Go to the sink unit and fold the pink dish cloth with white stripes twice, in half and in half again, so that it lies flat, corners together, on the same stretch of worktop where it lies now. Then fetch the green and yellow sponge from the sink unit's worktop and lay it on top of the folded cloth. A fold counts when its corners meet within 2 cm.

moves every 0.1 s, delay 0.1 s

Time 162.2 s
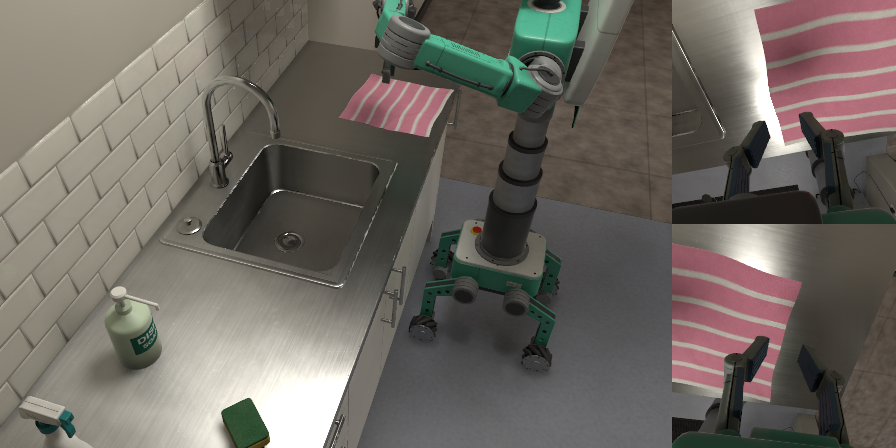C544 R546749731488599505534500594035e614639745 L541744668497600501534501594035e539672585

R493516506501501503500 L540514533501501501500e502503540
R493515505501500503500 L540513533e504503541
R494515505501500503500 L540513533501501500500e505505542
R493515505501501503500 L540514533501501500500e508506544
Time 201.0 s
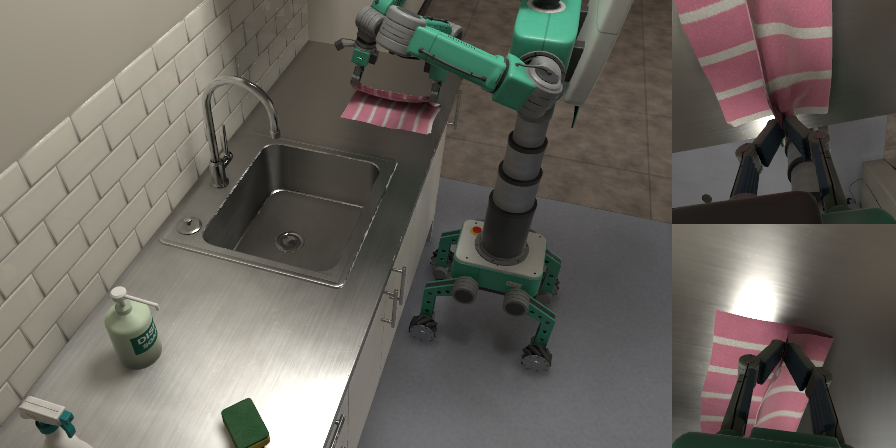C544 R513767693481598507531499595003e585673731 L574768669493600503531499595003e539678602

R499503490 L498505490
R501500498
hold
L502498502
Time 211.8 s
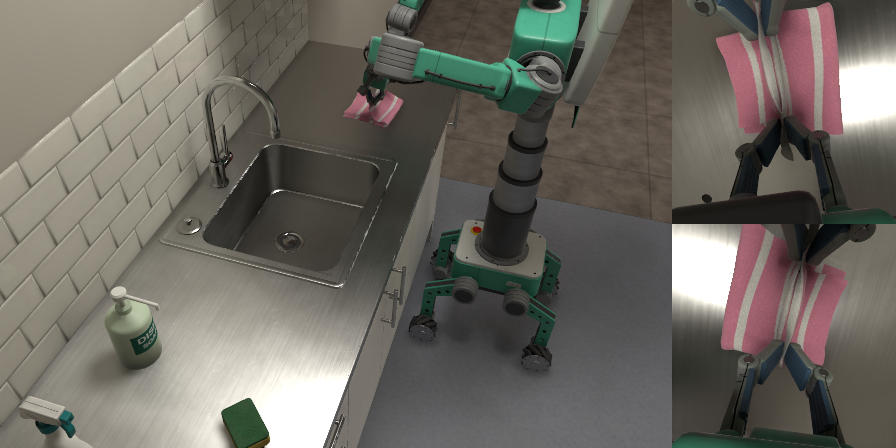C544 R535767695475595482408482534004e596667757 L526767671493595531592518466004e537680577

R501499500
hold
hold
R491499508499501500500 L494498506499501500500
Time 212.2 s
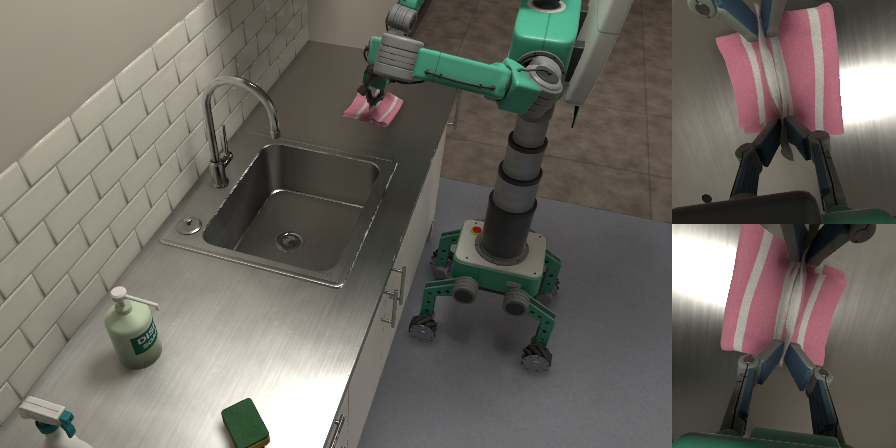C544 R535767694475595482408482534004e595667756 L526767671493595531592518466004e537680577

R481500515 L487500511
R479510516 L482510514
R482520512e490527503 L481520512500501500500e493523514
R486522508 L483522509e494524512
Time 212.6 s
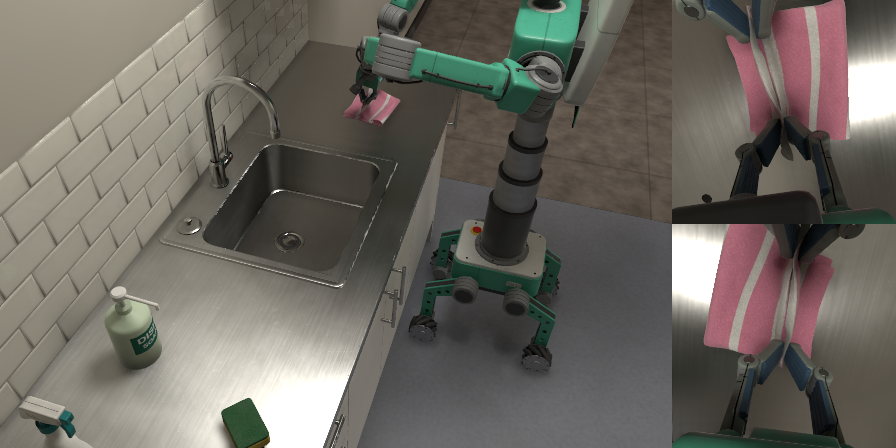C544 R528770700475595481408483535004e594672759 L520771675494595529592517465004e536683582

R489517506500500500514 L486517506501500501514e496518509
R494510503 L492509503e497513507
R499504501 L498504501e499506503
R500500501 L500500501e499504504
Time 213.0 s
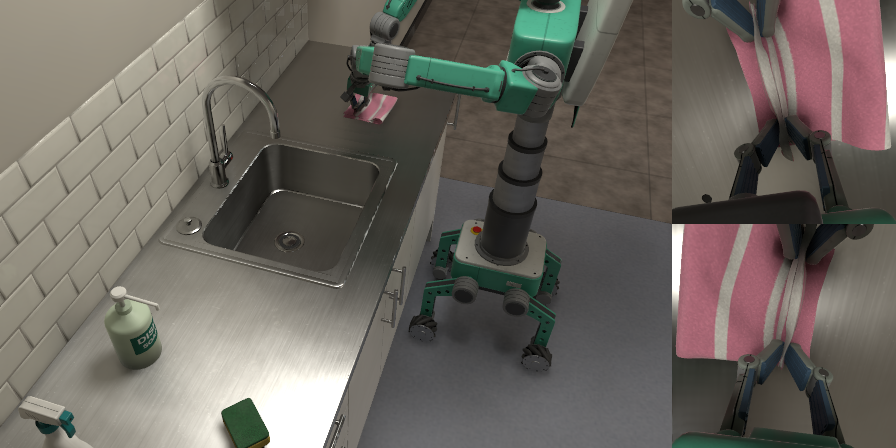C544 R523777702476595481408484535005e591680759 L515778677494595530592517464014e534690585

R500499501 L500499501
R498500501 L499500501
R497501501 L496501501
R491500504 L490500504
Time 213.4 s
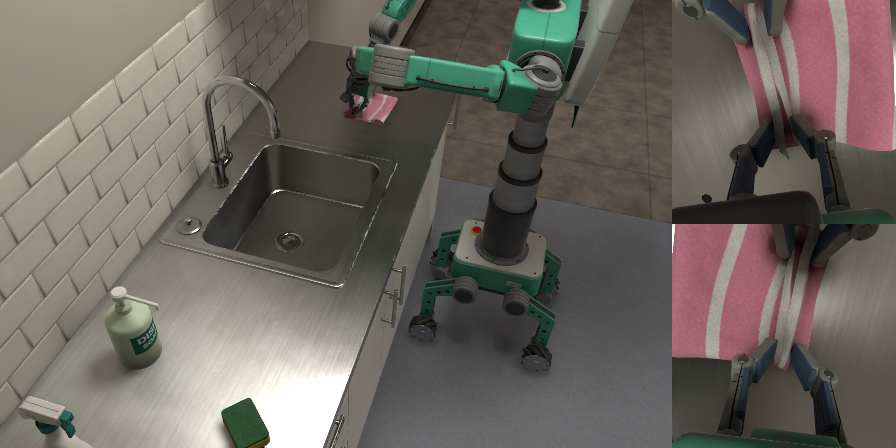C544 R522778702476595481408483535018e591681759 L514778678493595530592518465018e534691586

R484499507 L484499507
R481499508 L482499508
R483500507 L483500507
R491504504 L490504504500500500500
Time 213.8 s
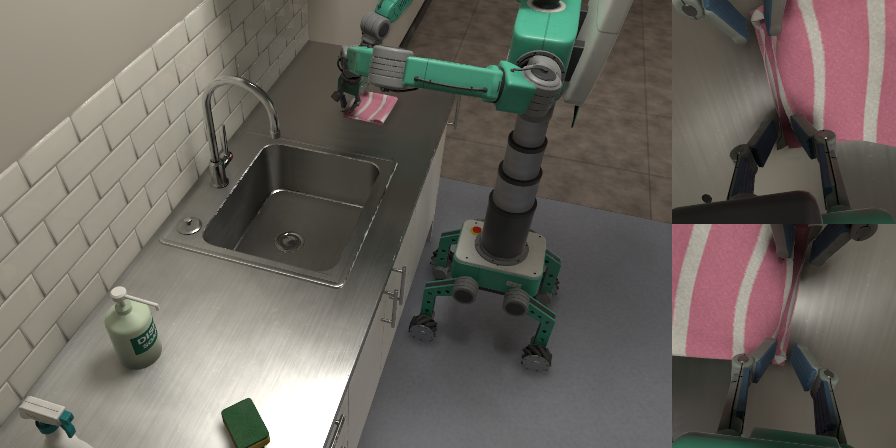C544 R515778705476595481408484535018e589685759 L506779681494595530592517464018e533693589

R497507502 L497507501
R501506500 L501505500
R501500500
R501492501 L500494499
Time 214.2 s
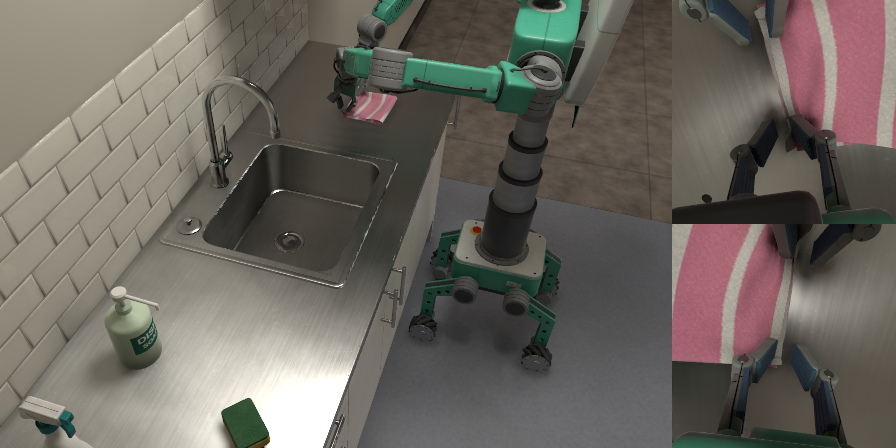C544 R513780706476595481408483535018e588688758 L505780681494595530592517465017e533695591

R501483501500501501540e502496502 L500484500500500500540e500498498
R502474499500501501540e504492504 L503475500500500500540e501493496
R505470498500500500540 L506470498500500501540e502487495
R509467497500500500540 L509467497500500501540e503483493
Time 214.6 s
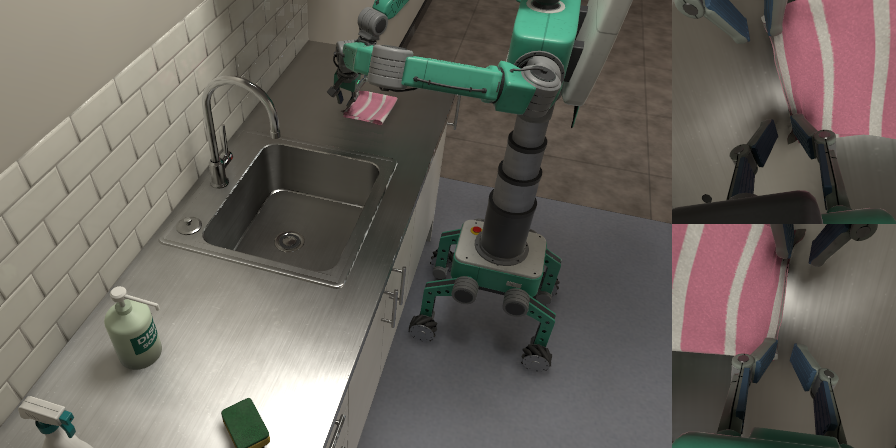C544 R513773706475595482408483536018e590685759 L505774681494595530592517464018e533693589

R513471496500500500540 L513471496500500500540e503485493
R509481497500500500532 L509481497500500500540e502491496
hold
hold
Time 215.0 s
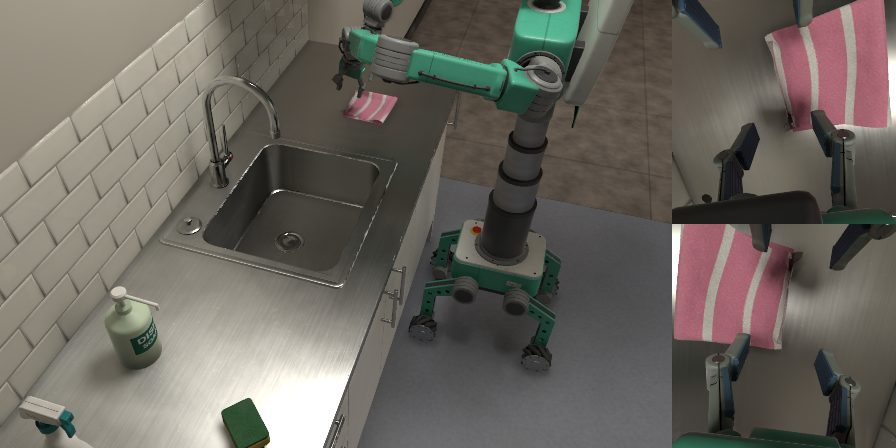C544 R517763704475595482408482536070e593677761 L508764680493595530592518465058e535685586

hold
R502498500
hold
hold
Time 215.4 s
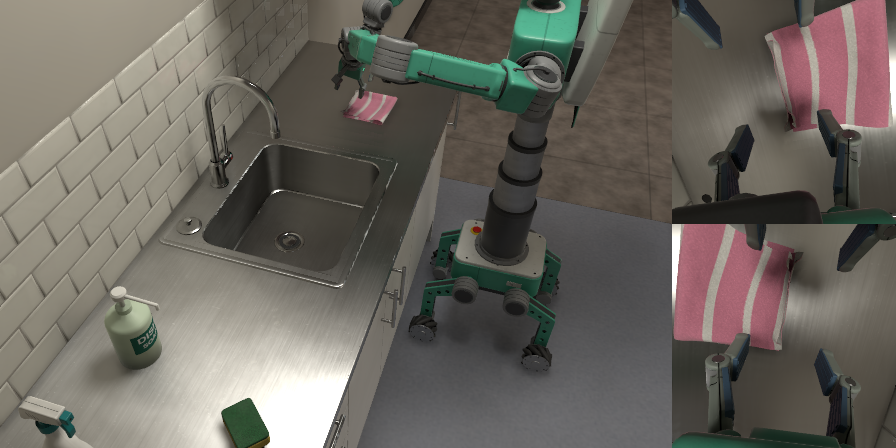C544 R517764704475595482408483535070e593677761 L508764680493595530592518465069e535686586

R501499500
hold
R503498500500501500500 L502499500499500500460
R507492504500507498500 L503503503495499500460
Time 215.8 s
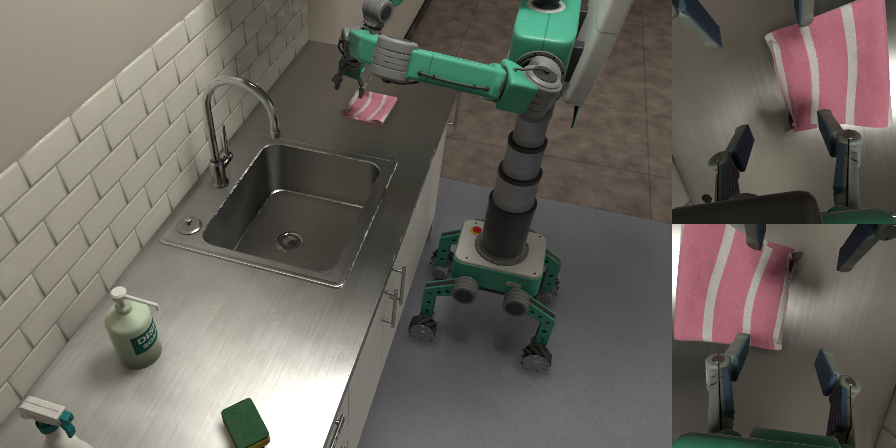C544 R517764704475595482408483536070e593677761 L508764680494595530592517465069e535686586

R513486508500515497500 L504508507490498501460
R519481513500518496500 L506514511488498501460
R524478516499518496500 L507517512488498501460
R527480518499519496500 L506520511488498501473e503515539
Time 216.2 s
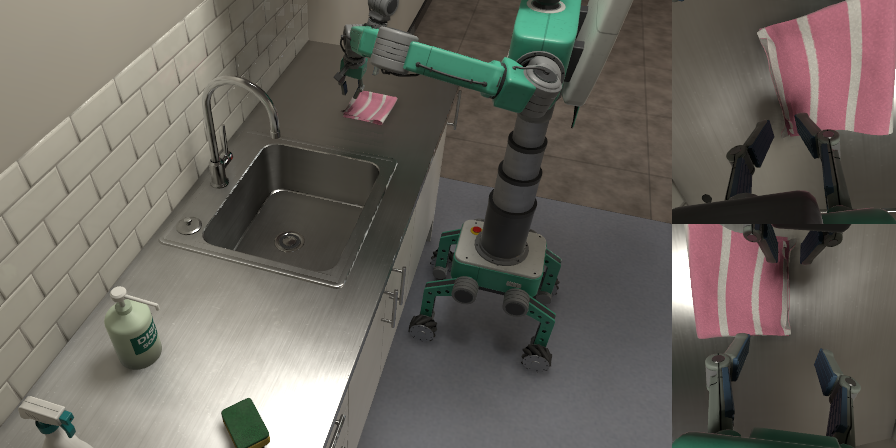C544 R522758708476596486417487554070e596670761 L509769683493598516593513465022e536685596

R529485519500519496500 L504520508488498501500
R530489519500518495500 L503517503488498501500
R531491519499518495500e517486510 L502513500489498501500
R531494519499518495500e517489511 L500509498493498501500
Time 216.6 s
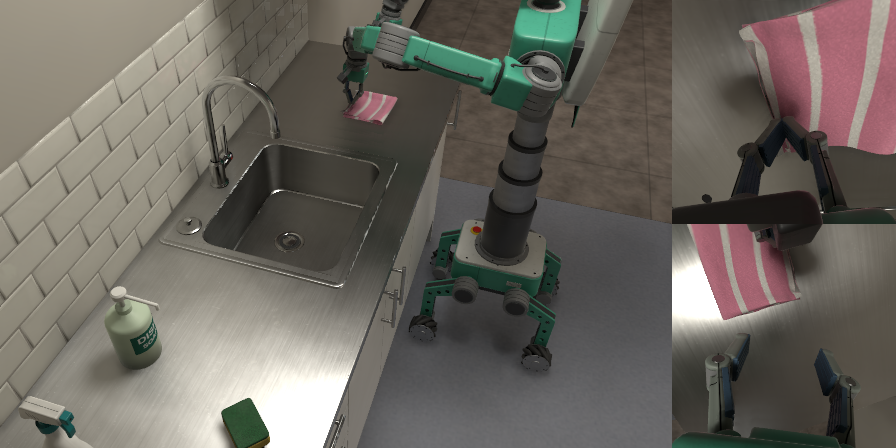C544 R535752717479597492435492576070e605659765 L511778686491600498594507466000e538690610

R531495519500518495500e517489509 L499507495
R531496518500518495500e517489508 L497504491
R531495518500518496500e518489507 L496501488
R531495519500519496500e518490507 L495500487
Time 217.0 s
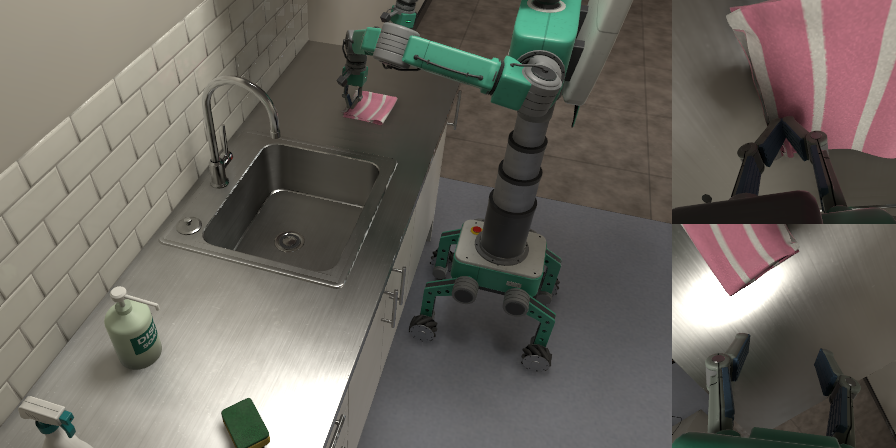C544 R548751725483599496458497591070e615652769 L509781684491599494594506467000e538692613

R531496519500519495500 L495499487
R531496519500518495500 L495499487
R530496518500518495500 L495499487
R531495518500518495500 L494499486
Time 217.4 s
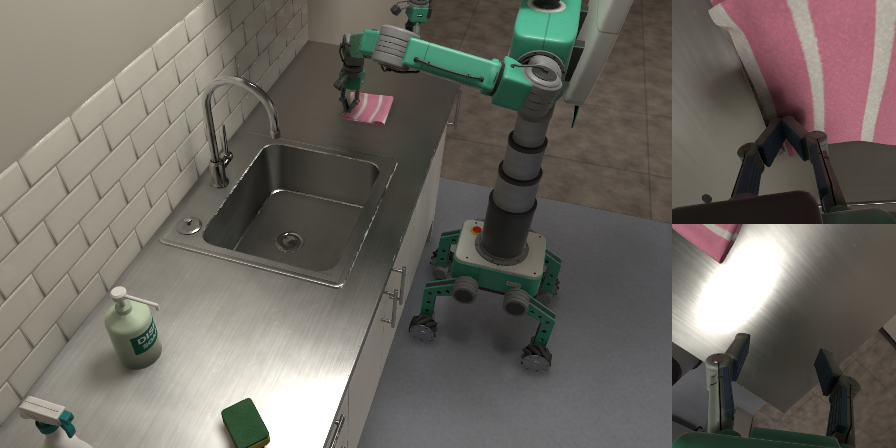C544 R563749735490599499488500599070e627645773 L507781678491599494594507467000e537691608

R531495519500518495500e521495510 L494499486
R531495519500518496500e522496511 L495499486
R530496518500518496500e521496508 L495498487
R525497514500519495500e515496504 L497495490
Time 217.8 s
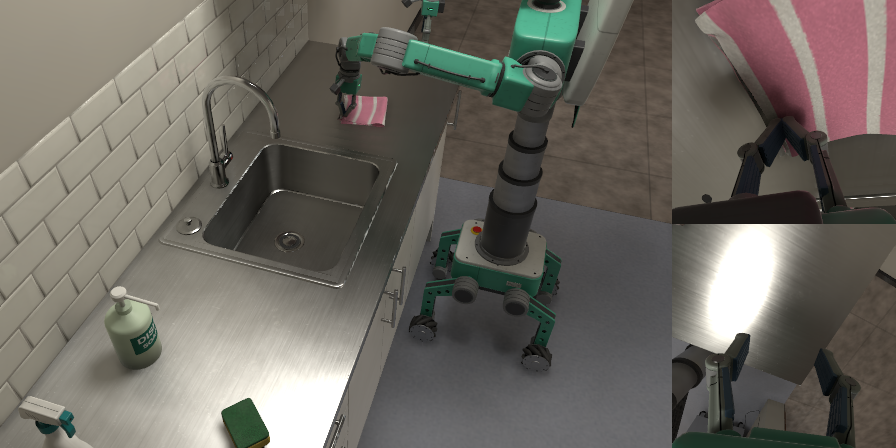C544 R575748743495600500512500599070e635643776 L504781673491599494594507467000e536691605

R518497509500517495500 L498491493500500500540
R509497504500510497500 L499483496500500500540
R502498501500504499500 L502475500502500500540
L513469511508501498540e500491490
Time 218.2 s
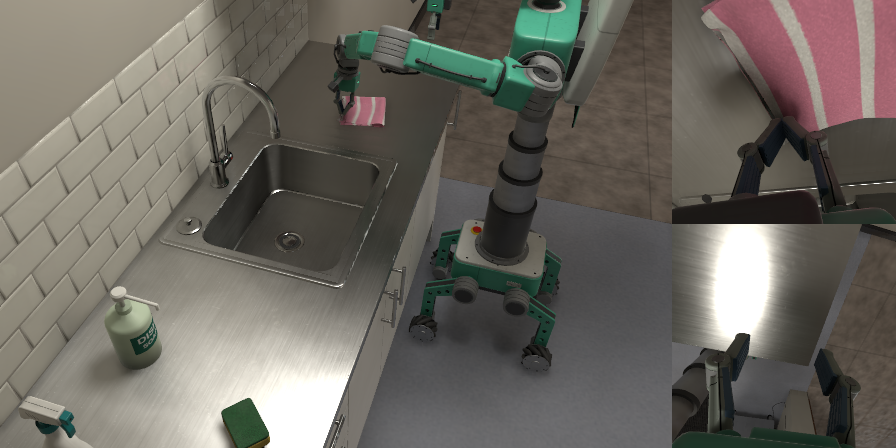C544 R581747747500600500532500595070e641641777 L504775672491599495594507467007e536686601

L521468520512501495540e499495488
R501498498 L516479514509501496540
L506491505504500499540
L501499500501500500540
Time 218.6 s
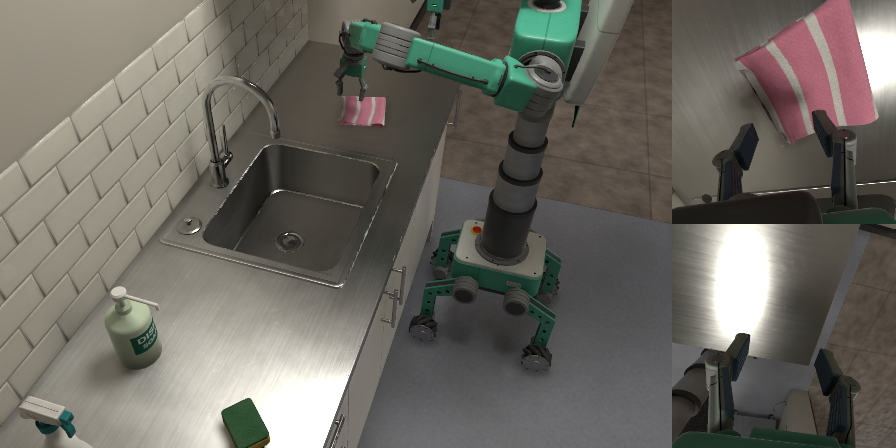C544 R581747747500600500533500595070e641641777 L509766678495600507594507466072e536684597

hold
L501499498
hold
R501498497
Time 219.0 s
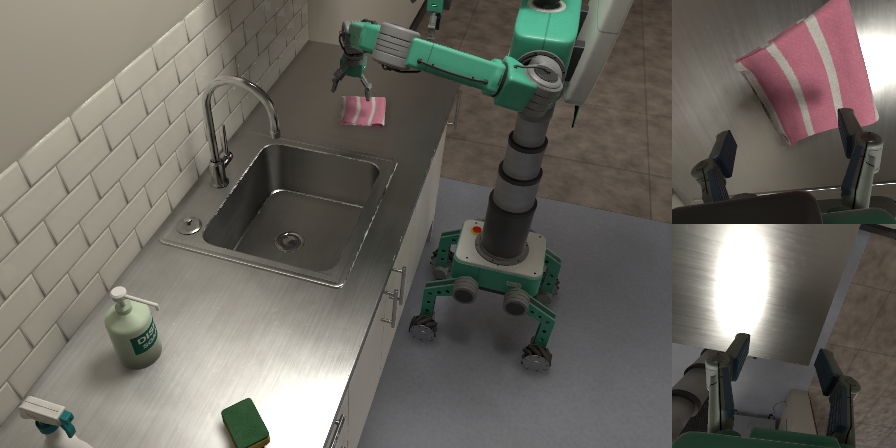C544 R581747747500600500532500595070e641641777 L509766678495600507594507466100e536684597

hold
hold
hold
L503490489500493499500
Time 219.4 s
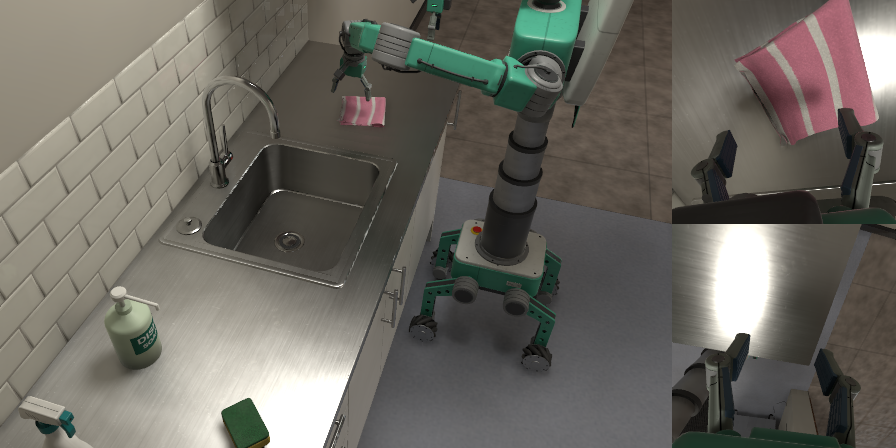C544 R581747746500600500532500595070e641641777 L509766678495600507594507466100e536684597

L506480478499486498500
L508474465499483498500
L510474457499483499500e506479462
L512479451499484499500e507483457
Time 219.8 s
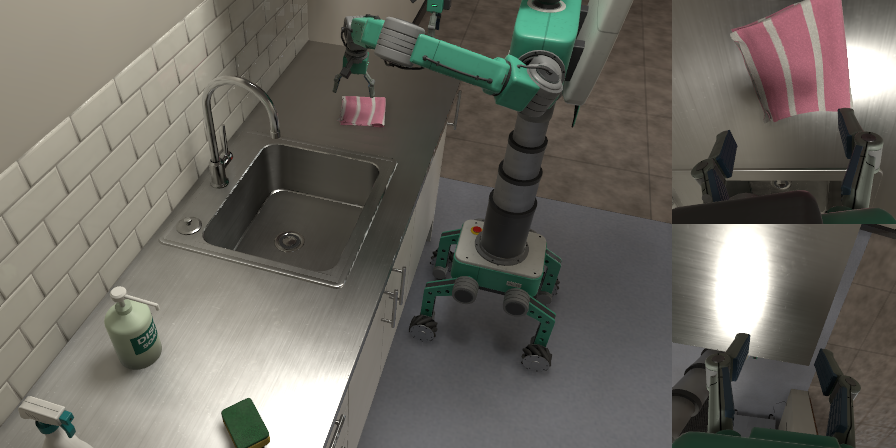C544 R581747747500600500532500595070e641641777 L512758667496600505599505486100e538677589

L512484448499484498500e509486455
L512488447499484498500e510490455
L513491447499483498500
L513492447499483497500
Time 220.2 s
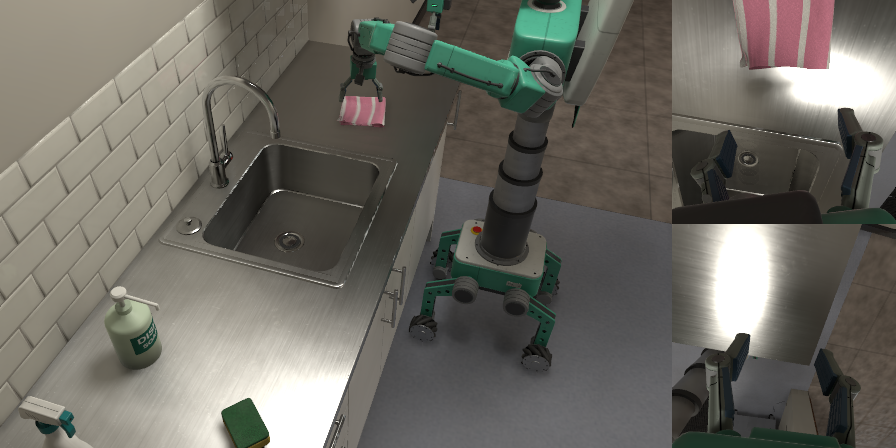C544 R581747746500600500532500595070e641641777 L517752645496600504599503510100e542670569

L513492447498484497500
L513492447498484498500e518501456
L512492449499483498500e520504456
L510494458499483498500e518503466
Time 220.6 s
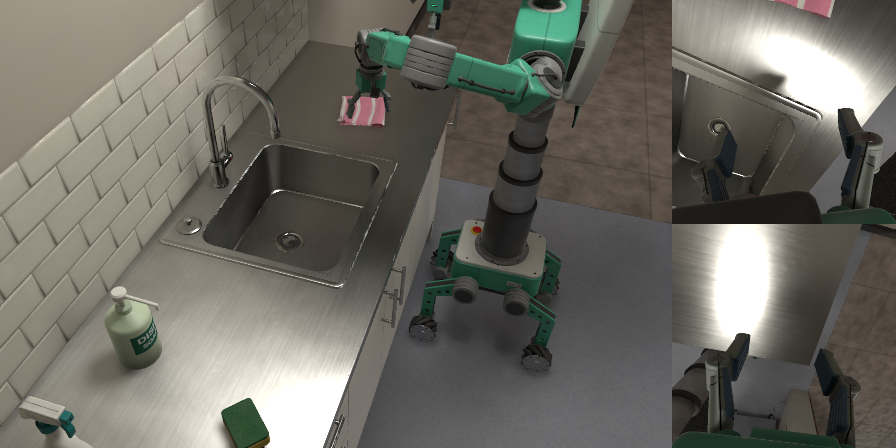C544 R581747746500600500532500595070e641641777 L522749623498600502594501534100e550668548

L508495470498485498500e512503479
L505497484498491499500
hold
hold
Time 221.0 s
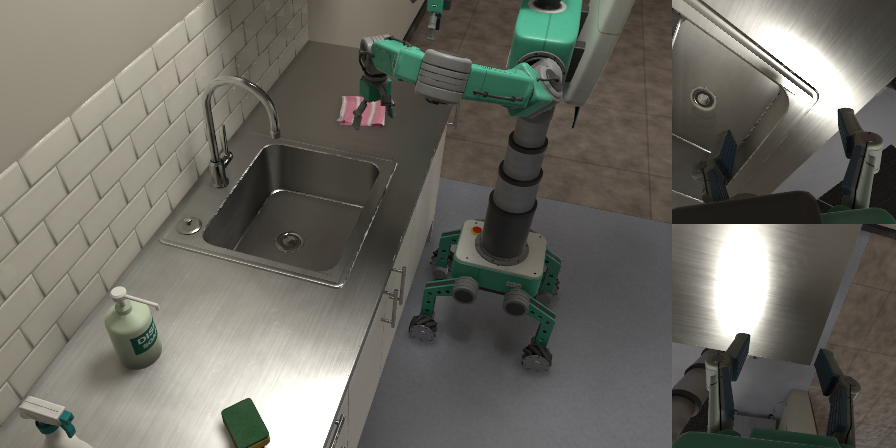C544 R581747746500600500532500595070e641641777 L524748612500600501586500550100e556669536

hold
hold
B500504500
B500510500
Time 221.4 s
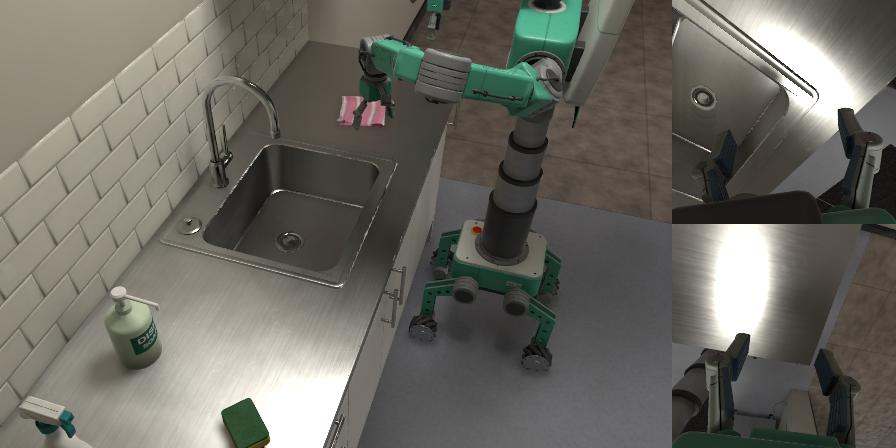C544 R581747746500600500532500595070e641641777 L524748612500600500586500550100e556669537

B500518500
B500525500
B501533500
B501539500
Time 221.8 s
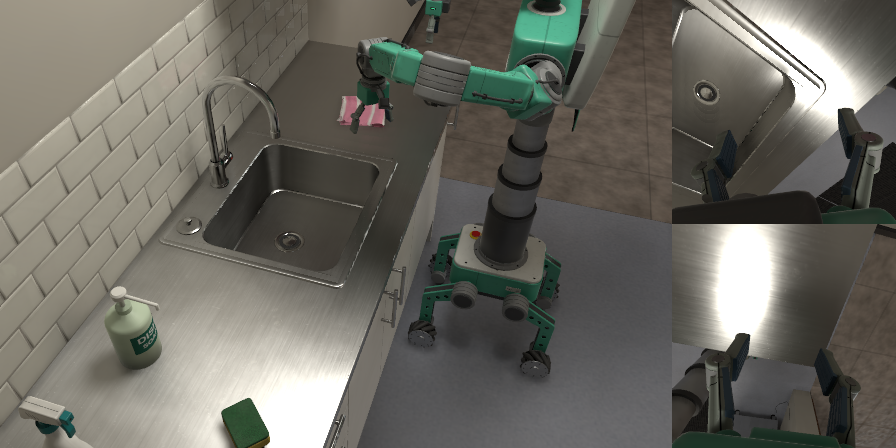C544 R578747737500600500532500595070e637641766 L521748603500600500586500550100e553669526

B500545501
B500550501
B501555500
B501559500
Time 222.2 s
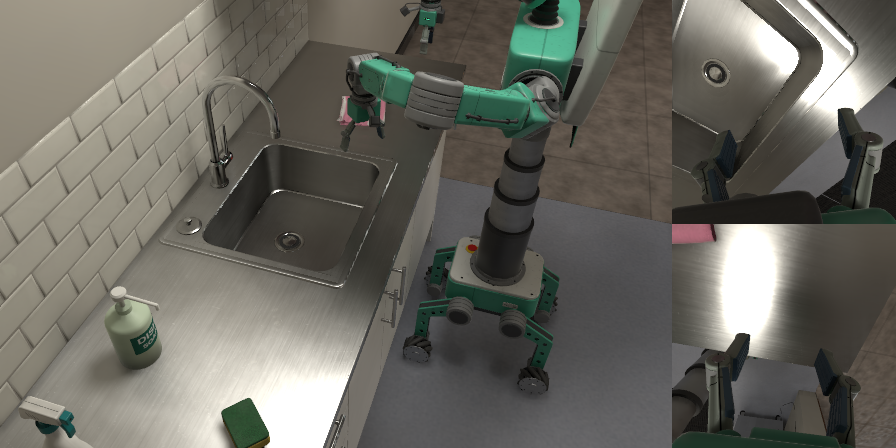C544 R570747716500600500532500595070e630641746 L514748581500600500586500550100e546669505

B500563501
B500567501
B501569501
B501571501
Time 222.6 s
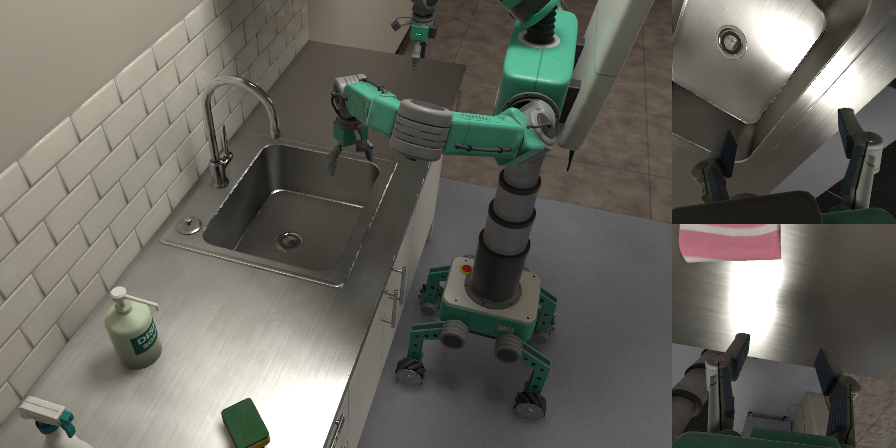C544 R561747689500600500532500595070e620641719 L505748554500600500586500551100e537669478

B500572501
B500573501
B501572501
B501570501
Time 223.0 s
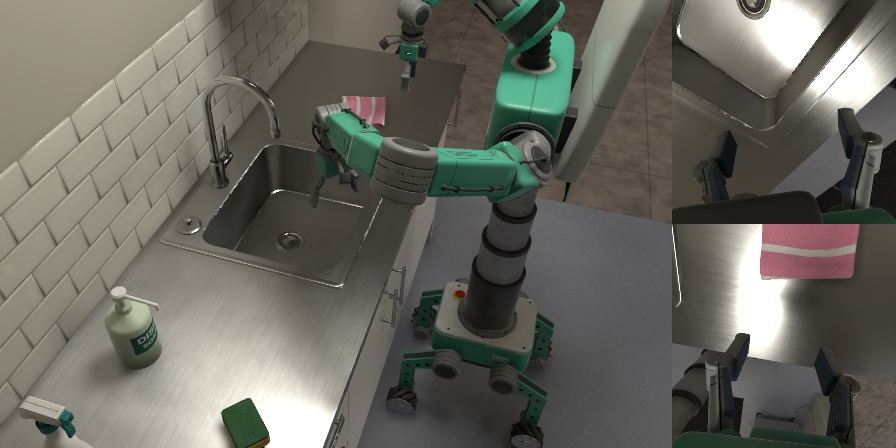C544 R552747662500600500532500595070e613641697 L496748527500600500586500551100e530669456

B501568501
B500565500
B500561500
B500557501
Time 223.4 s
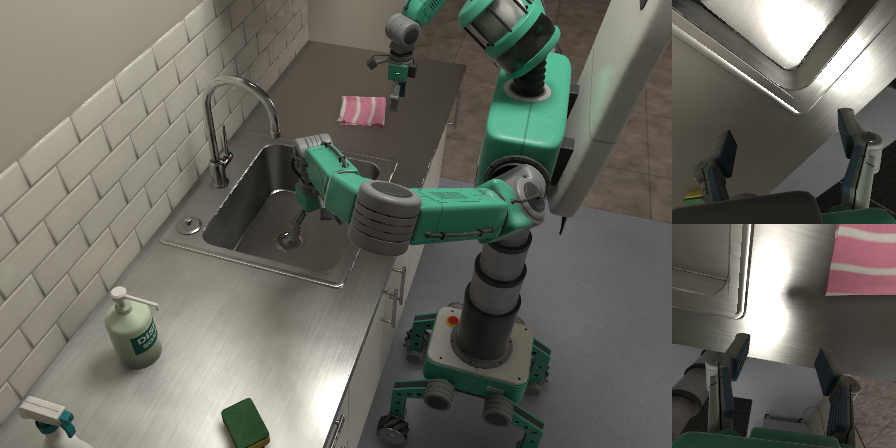C544 R542747634500600501532499595070e603641669 L487748499500600501586500551100e520669428

B501552501
B501546501
B500541500
B500534500
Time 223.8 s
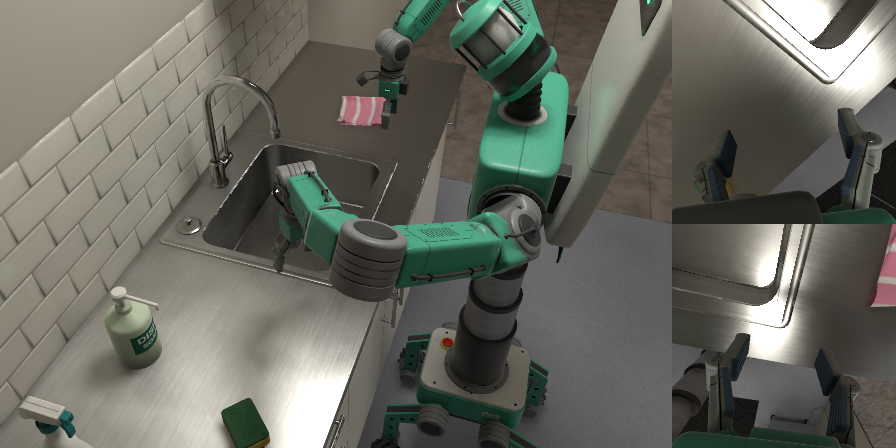C544 R534747613500600501531499595070e596641647 L480748478500600501586500551100e513669406

B500528500
B500521501
B500514500
hold
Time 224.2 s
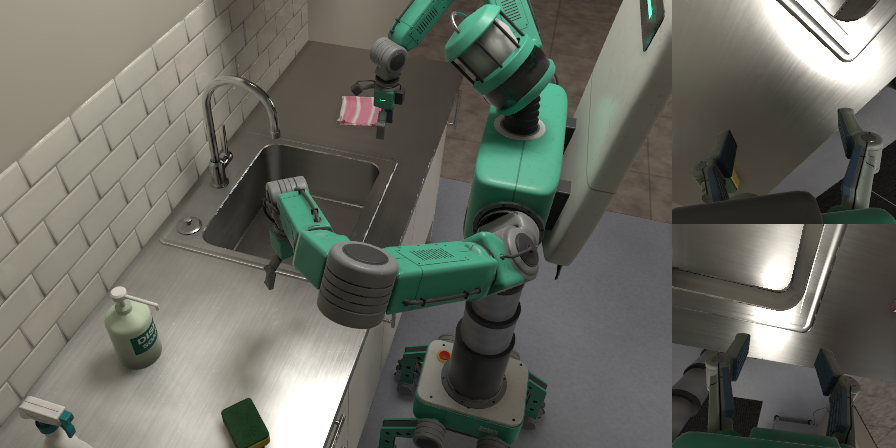C544 R531747601500600501531499595070e592641634 L476748467500600501586500551100e509668393

hold
hold
hold
hold
